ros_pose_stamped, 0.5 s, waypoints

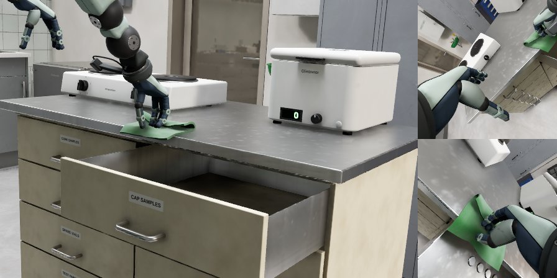R 563 -208 179, -4 0 -100, 100 -2 -4, 19, tips 13 23 104, 17 54 105, 3 54 105, -10 50 103. L 460 35 338, 0 0 -100, -100 0 0, 81, tips 13 10 103, 18 -89 104, 3 -89 105, -11 -90 102. Camera -292 -1030 388, 78 59 -20, 61 -79 5
right_pose: {position: {x: 0.5629, y: -0.2083, z: 0.1786}, orientation: {x: -0.714, y: -0.700, z: 0.015, w: 0.014}}
right_gripper: {position: 0.0188}
right_thumb: {thumb_x: 0.0127, thumb_y: 0.0228, thumb_z: 0.1044}
right_index: {index_x: 0.0174, index_y: 0.0540, index_z: 0.1052}
right_middle: {middle_x: 0.0034, middle_y: 0.0544, middle_z: 0.1050}
right_ring: {ring_x: -0.0104, ring_y: 0.0496, ring_z: 0.1026}
left_pose: {position: {x: 0.4595, y: 0.0352, z: 0.3378}, orientation: {x: 0.707, y: -0.707, z: -0.001, w: 0.000}}
left_gripper: {position: 0.0806}
left_thumb: {thumb_x: 0.0126, thumb_y: 0.0103, thumb_z: 0.1033}
left_index: {index_x: 0.0178, index_y: -0.0890, index_z: 0.1043}
left_middle: {middle_x: 0.0034, middle_y: -0.0895, middle_z: 0.1053}
left_ring: {ring_x: -0.0106, ring_y: -0.0901, ring_z: 0.1021}

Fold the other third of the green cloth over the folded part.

right_pose: {position: {x: 0.5542, y: -0.2118, z: 0.1980}, orientation: {x: -0.713, y: -0.700, z: -0.015, w: -0.012}}
right_gripper: {position: 0.0272}
right_thumb: {thumb_x: 0.0128, thumb_y: 0.0199, thumb_z: 0.1044}
right_index: {index_x: 0.0174, index_y: 0.0584, index_z: 0.1052}
right_middle: {middle_x: 0.0034, middle_y: 0.0589, middle_z: 0.1051}
right_ring: {ring_x: -0.0104, ring_y: 0.0575, ring_z: 0.1021}
left_pose: {position: {x: 0.4596, y: 0.0351, z: 0.3379}, orientation: {x: 0.707, y: -0.707, z: -0.002, w: 0.000}}
